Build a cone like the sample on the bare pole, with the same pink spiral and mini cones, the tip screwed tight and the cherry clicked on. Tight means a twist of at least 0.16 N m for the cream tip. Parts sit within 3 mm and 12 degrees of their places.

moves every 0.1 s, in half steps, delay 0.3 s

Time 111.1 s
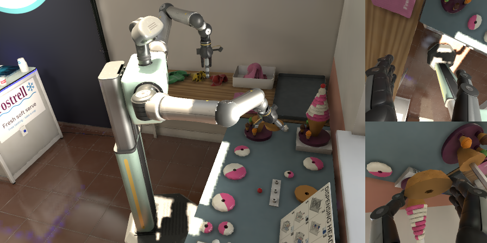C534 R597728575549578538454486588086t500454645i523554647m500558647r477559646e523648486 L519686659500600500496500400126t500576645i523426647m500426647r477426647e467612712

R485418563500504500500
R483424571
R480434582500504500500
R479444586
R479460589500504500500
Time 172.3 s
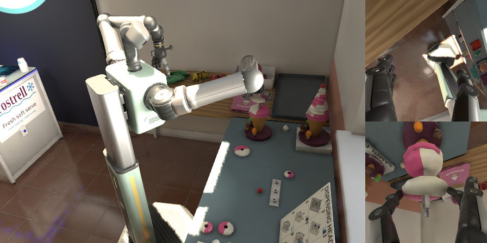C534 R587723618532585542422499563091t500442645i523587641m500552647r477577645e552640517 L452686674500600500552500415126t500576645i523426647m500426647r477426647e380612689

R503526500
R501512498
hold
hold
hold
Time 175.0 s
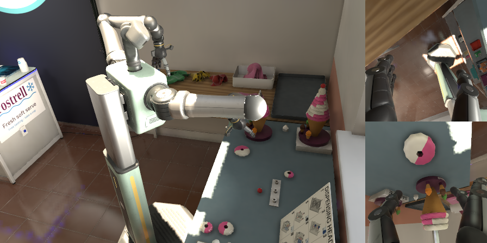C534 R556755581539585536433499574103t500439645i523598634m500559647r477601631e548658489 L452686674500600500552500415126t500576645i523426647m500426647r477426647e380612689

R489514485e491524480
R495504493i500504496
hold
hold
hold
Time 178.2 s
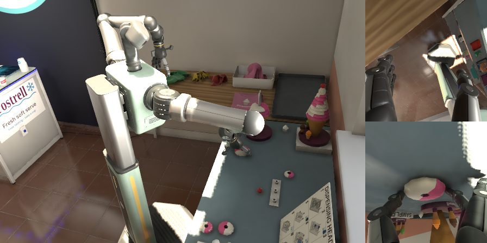C534 R555778578541584534437500577084t500445644i523601630m500548647r477599632e548672492 L452686674500600500552500415126t500576645i523426647m500426647r477426647e380612689

Rt500512500i500493505m500485499r500494505
R498502499i500493505r500493505
R498498499i500493504
R497482497
R498460496i500493504m500484499r500496502
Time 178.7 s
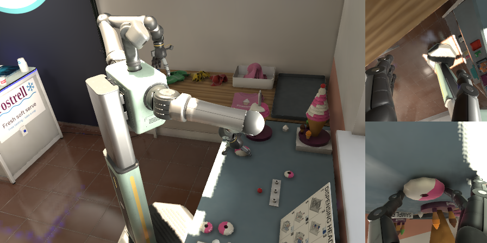C534 R555778579541585534437499577082t500445645i523593637m500545646r477592638e548672492 L452686674500600500552500415126t500576645i523426647m500426647r477426647e380612689

R498438499i500493504r500496502
R498426499i500493504r500496502
R500416500r500495503e501456493
R502414501498502499500e505452504
R503412505498504499500e504454511
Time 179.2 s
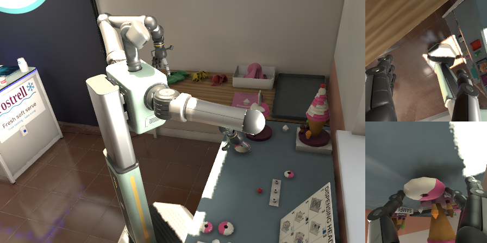C534 R555766578540585535437498577081t500446644i523582643m500545646r477585642e547666488 L452686674500600500552500415126t500576645i523426647m500426647r477426647e380612689

R504410508500504500500e507452511
R505412507499504502500e504450514
R505420507499504502500e503454515
R507426511498504499500e503458521
R510428513498504499500e502458520
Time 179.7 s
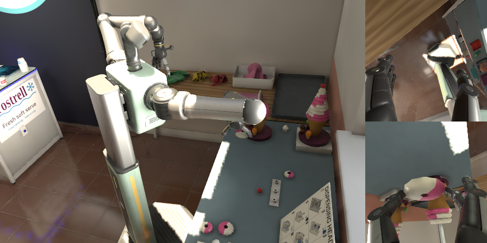C534 R556744580541584535438498579081t500447644i523580645m500546647r477582644e548656488 L453686674500600500552500415126t500576645i523426647m500426647r477426647e380612690

R516422521500506500500e501454524
R525414533500506500500e501450534
R533414545500506500500e501450542
R538420552500506500500
R544426560500506500500
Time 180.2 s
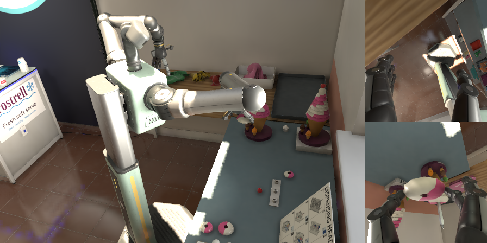C534 R561721586542585532442498581081t500446644i523580645m500546647r477581644e548641494 L452686674500600500552500415126t500576645i523426647m500426647r477426647e380612690

R546438564500506500500e495448566
R551444567500506500500e491446570
R554448570501506498500
R554458570501506498500
R549466566500504500500
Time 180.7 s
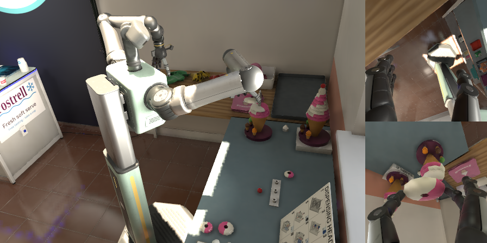C534 R573704600544585530446498584081t500446644i523580645m500546647r477581644e548630506 L453686674500600500552500415126t500576645i523426647m500426647r477426647e380612690

R539472550500504500500
R524482530
R511490512
hold
hold
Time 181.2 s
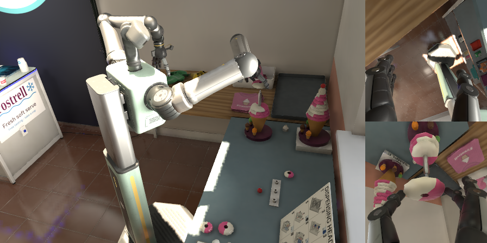C534 R587694618545585527450498587081t500446644i523580645m500546647r477581644e547624526 L452687674500600500552500415126t500576645i523426647m500426647r477426647e380612689

R498498496
hold
hold
R499518502
R499538502e506516508
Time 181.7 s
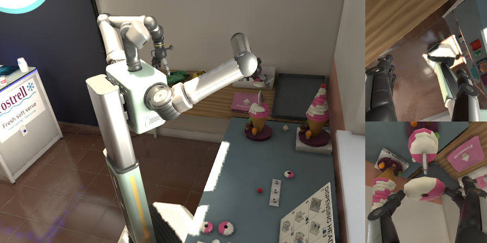C534 R587694618545585527450498587081t500446644i523580645m500546647r477581644e547624526 L452686674500600500552500415126t500576645i523426647m500426647r477426647e380612689

R500546503e506518508
R500544503e506520505
R497540500
R497534497
R497532497
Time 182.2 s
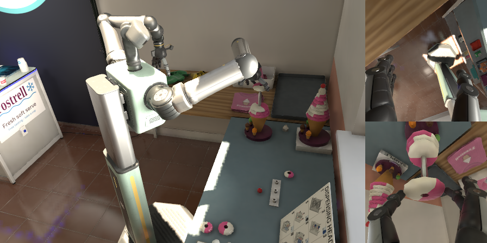C534 R588703620545585528450498587081t500446644i523580645m500546647r477581644e548628528 L452687674500600500552500415126t500576645i523426647m500426647r477426647e380612690

R500534497
R500546497
R501558498
R501564498
R501560498e505526507
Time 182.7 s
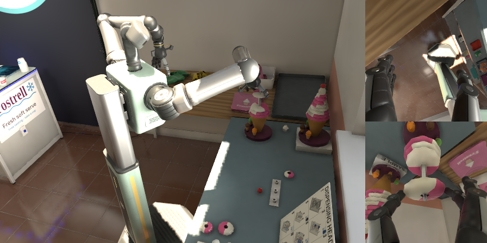C534 R587714620545585527450498587081t500446644i523580645m500546647r477581644e550634528 L452686674500600500552500415126t500576645i523426647m500426647r477426647e380612690

R501546498
R501530498
R501514498
hold
hold
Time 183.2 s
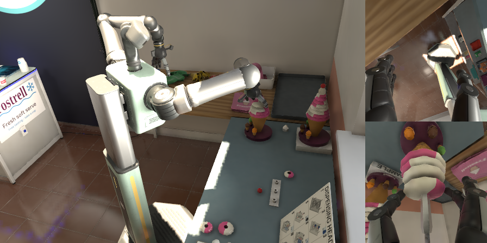C534 R587729620545585527450498587081t500446644i523580645m500546647r477581644e551641530 L452686674500600500552500415126t500576645i523426647m500426647r477426647e380612690

R501496498t500508501i500499500m500487500
Rt500503500m500496500
Rt500499500i500501500m500501500
R501496498i500501500
R501494498t500499500
R497492495t500499500m500501500
R482486488
R468478476500498500500
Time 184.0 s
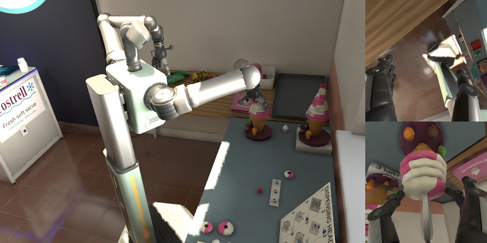C534 R587729620545585528450498587085t500445644i523580645m500548647r477581644e551641530 L452686674500600500552500415126t500576645i523426647m500426647r477426647e380612689

R461472460500490500500t500498500i500508495m500503500r500508495
R460470444497480500500t500497501i500513492m500506500r500512493
R477484430493464502500i500514492m500506500r500512492
R498500423489450504500i500513491r500511492e494498400
R512514422489444504500i500510492r500505496
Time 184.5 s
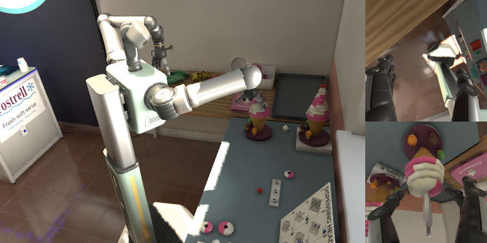C534 R580724614544585530446499584088t500444644i523584643m500549647r477585642e551638520 L452687674500600499552499415126t500576645i523426647m500426647r477426647e380612690

R520516428489442504500t500501500i500507494r500506495
R523520431489444504500t500503500i500505496
R523520434489444504500
R525522435487442503500r500504497
R526522433487442503500
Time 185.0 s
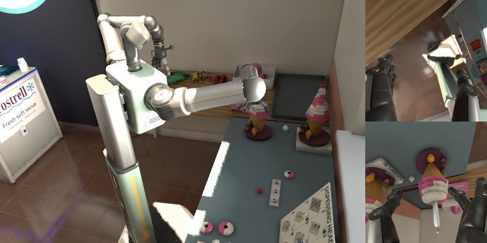C534 R581726594524589537413503549095t500442645i523601631m500554647r477595635e548640495 L452686674500600500552500415126t500576645i523426647m500426647r477426647e380612690

R525522435489444504500r500504497e499492502
R525522438490444502500r500504496e503492513
R524520439489446501500r500504496e508506519
R521520442489450501500e510510526
R514516457493462502500e508506525
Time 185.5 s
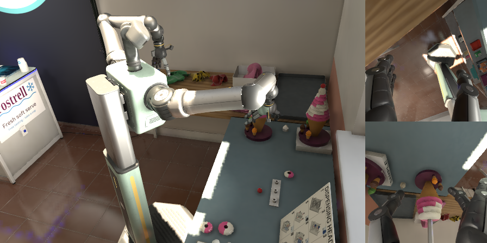C534 R587733576500594534400502497093t500443645i523603629m500554647r477599633e547640491 L453686674500600500552500415126t500576645i523426647m500426647r477426647e380612690

R510510472494476501500e508510522
R503504487497488500500e506508515
R498500496e504506508
R498496499498500499500
R498498499
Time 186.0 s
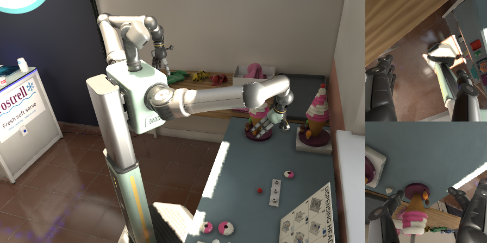C534 R592737564488596525408498461093t500444645i523603629m500554647r477602629e549643495 L453686674500600500552500415126t500576645i523426647m500426647r477426647e380612689

hold
B497497499
B492492497
B486487494
B481481492
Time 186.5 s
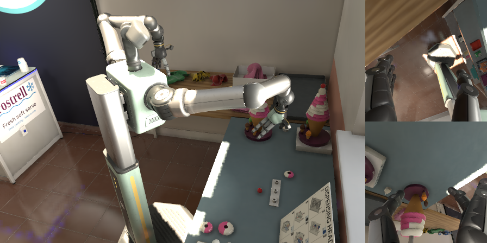C534 R592737564488596525408498461093t500444645i523603629m500554647r477602629e549643496 L452686674500600500552500415126t500576645i523426647m500426647r477426647e380612690

B476476490
B471471488
B467468486
B463464485
B459460483
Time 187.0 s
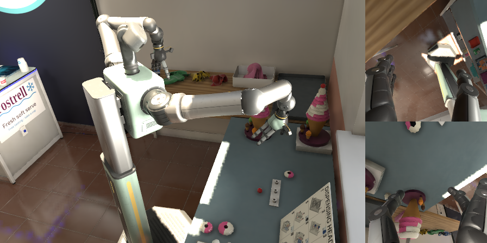C534 R588737545488596525407498464093t500444645i523603629m500554647r477602629e543643475 L452686660500600500550499413126t500576645i523426647m500426647r477426647e380612675

B456457482
B453455481
B450453480
B450452479
B450451479
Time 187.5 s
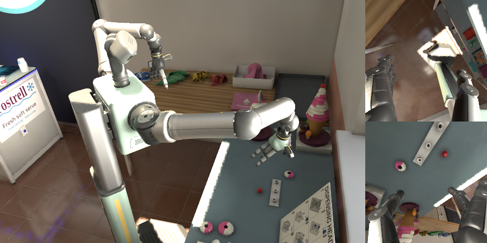C534 R579737505490596525405498470093t500444645i523603629m500554647r477602629e528643436 L451687628500600499544499410126t500576645i523426647m500426647r477426647e379612646

B450452480
B451453480
B452454480
B453454480
B457458482
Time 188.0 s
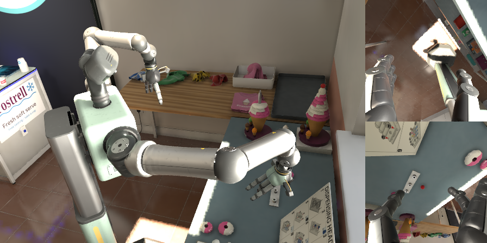C534 R565737459492596526403498476093t500444645i523603629m500554647r477602629e512643399 L446686591500600500537500407126t500576645i523426647m500426647r477426647e377612618

B459461483
B463464485
B467467486
B472473488
B477478490
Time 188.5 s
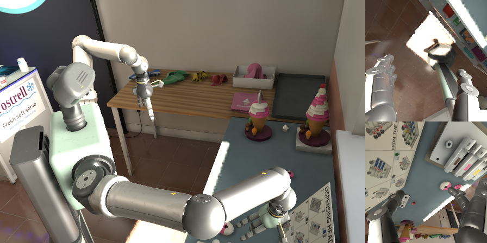C534 R547737412494596527401498484093t500444645i523603629m500554647r477602629e488643354 L439686552500600500530500405126t500576645i523426647m500426647r477426647e371612583

B482482493
B487487495
B493493497
hold
hold
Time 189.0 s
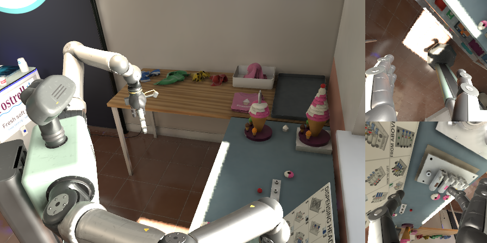C534 R537737389495596527401498488093t500444645i523603629m500554647r477602629e477643336 L434686534500600500526500404126t500576645i523426647m500426647r477426647e368612569

hold
hold
hold
hold
hold
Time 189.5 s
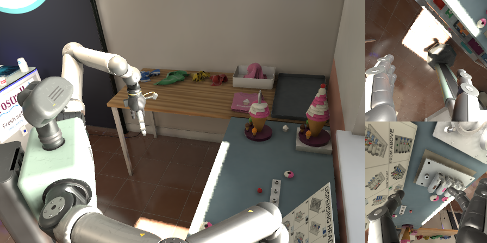C534 R536737388495596527401498488093t500444645i523603629m500554647r477602629e476643335 L434687533500600500526500403126t500576645i523426647m500426647r477426647e368612568

hold
hold
hold
R498500483498490499500t500503500m500498500
R502504463495476496500t500505500i500499501m500491500r500499501
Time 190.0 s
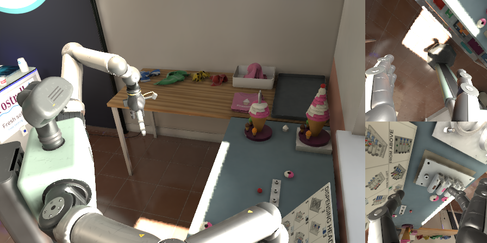C534 R536737388495596527401498488093t500444645i523603629m500554647r477602629e476643334 L433686533500600500526500403126t500576645i523426647m500426647r477426647e368612568

R507508441495464493500t500501500i500500499m500499500r500501500e505504507
R510512425494454492500t500503500i500499500m500494500r500500501e505506507
R509514417491446492500t500500499i500501499m500503500e508506512
R510514415491444492500r500499500e508508512
R508518418491444492500t500499500i500503498e505506507
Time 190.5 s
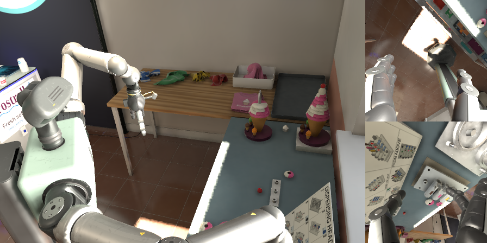C534 R537739378493597523405500468086t500446645i523601631m500550647r477603628e476643335 L433686533500600500526500403126t500576645i523426647m500426647r477426647e368612568

R508522421490444490500i500503497r500501499e505512504
R507524425490444490500i500502498e505512504
R506528430492444491500e503520500
R507534438492444491500e501526496
R504542444492444488500e496528489
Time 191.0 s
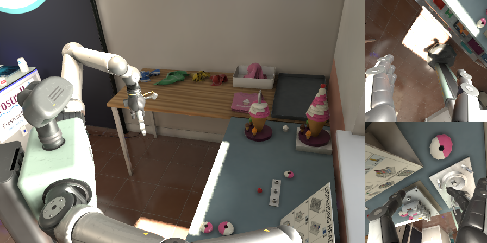C534 R540744355491599510435502424088t500446645i523602630m500552647r477603629e477645335 L433686533500600500526500403126t500576645i523426647m500426647r477426647e368612568

R503546456493446489500e494532482
R500548469495452491500e496530489
R500542482496462492500e498522490
R501530493498474493500e499514494
R498514499
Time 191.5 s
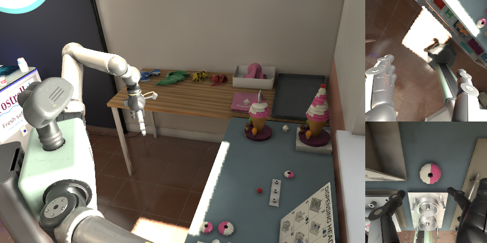C534 R541756339496600500482499402089t500446645i523602629m500552647r477603629e475653332 L433686533500600500526500403126t500576645i523426647m500426647r477426647e368612568

hold
R497498500500500500500
hold
hold
hold
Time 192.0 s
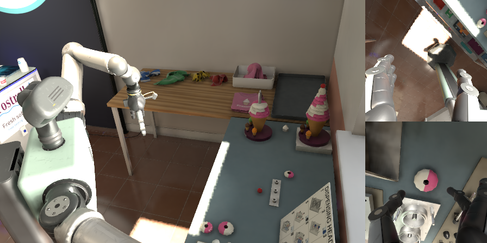C534 R541762338500600498499498400089t500446645i523602629m500552647r477603629e475655331 L433686533500600500526500403126t500576645i523426647m500426647r477426647e368612568

R497510500
R497526500
R497542500
R498550499
R497550497
R497546497
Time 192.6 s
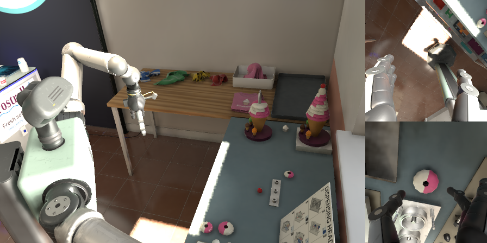C534 R541767338500600498499498400089t500446645i523602629m500552647r477603629e476658332 L433686533500600500526500403126t500576645i523426647m500426647r477426647e368612568

R498536499
R498526499
R497512500
hold
hold
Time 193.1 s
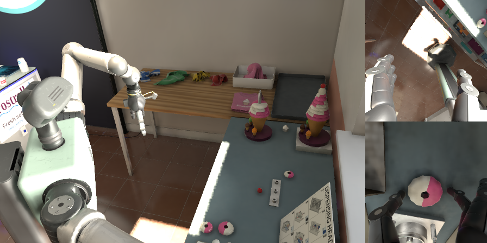C534 R541778337500600498498498400089t500446645i523602629m500552646r477603629e478664336 L433686533500600500526500403126t500576645i523426647m500426647r477426647e368612568

hold
R496508499t500502500m500497501
R496506499t500505500m500494501
Rt500509500m500490501
Rt500512500m500487500
hold
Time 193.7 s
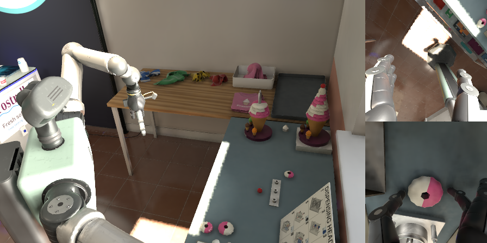C534 R541778337500600498498498400088t500447645i523602629m500553646r477603629e478665336 L433687533500600500526500403126t500576645i523426647m500426647r477426647e368612568

Rt500509500m500488500
R495504496t500507500m500495500
Rt500496500m500497500
R497502497t500499500i500498502m500492500r500498502
R496502499t500503501i500494505m500487500r500494505
Rt500507500m500487499r500494505
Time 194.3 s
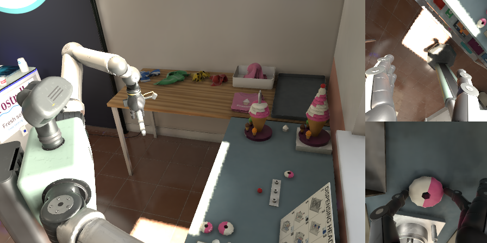C534 R541778337500600498499498400073t500454645i523602629m500544646r477603629e478664335 L433686533500600500526500403126t500576645i523426647m500426647r477426647e368612568

Rt500510500i500494505m500485499r500494505
R496498499t500511499i500494505r500494505
R496480499i500493505r500493505
R494456501i500493505r500493505
R486434507500506500500m500485499r500493504
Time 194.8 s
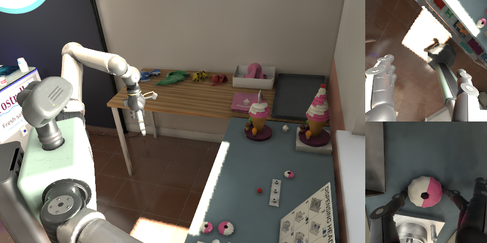C534 R541778337500600498498498400071t500452645i523596635m500541646r477596634e478664335 L433686533500600500526500403126t500576645i523426647m500426647r477426647e368612568

R473424514500512500500t500509500i500495503r500493504
R465428521500518500500r500493504
R458442525500520500500r500493504
R455450536499526502500i500497502
R454448547500532503500
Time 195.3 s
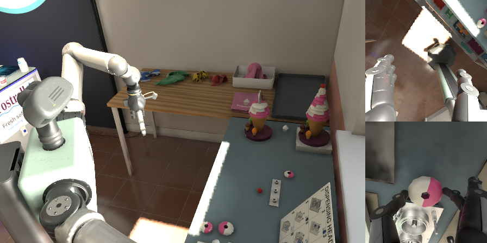C534 R538766338500600498494498400071t500453645i523588640m500542647r477587641e474657329 L433686533500600500526500403126t500576645i523426647m500426647r477426647e368612568

R455444564502536501500
R462444578500540500500i500500499e500478503
R470446590499542502500e516476521
R480452597500542503500i500500499e530476540
R492460602500540503500i500496502e538472555
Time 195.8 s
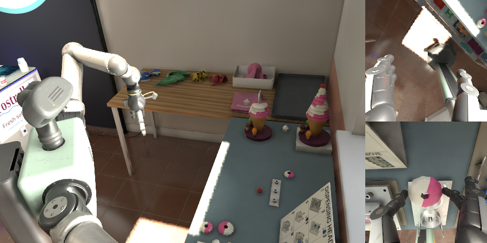C534 R527751350500600498467498406071t500453645i523584643m500541647r477580645e466651321 L433686533500600500526500403126t500576645i523426647m500426647r477426647e368612568

R497464601502540501500i500494503e540468564
R503466601502538501500e540464571
R506470600502536501500e539472576
R509470603500538500500e537472584
R507472604502538501500e533472589
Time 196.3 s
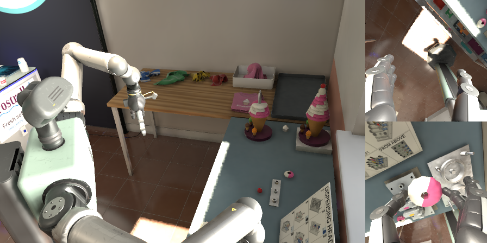C534 R524738380499600498431498428071t500453645i523580644m500541647r477580645e476641335 L433686533500600500526500403126t500576645i523426647m500426647r477426647e368612568

R507472602502536501500e527478587
R508472600500536500500e523482589
R508472600500536500500e518482592
R508474592500532500500e513488588
R505480569501524498500e508494569
